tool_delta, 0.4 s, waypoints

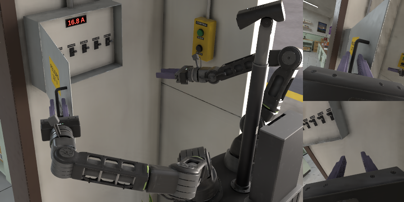R 60 792 1779, -90 16 41, 43 4 90, 46. L -284 624 1152, -24 -17 96, 97 0 25, 24. Camera 1974, 1 47 88, 100 -2 0

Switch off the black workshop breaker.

R533470512496496501455 L501499479504500500500
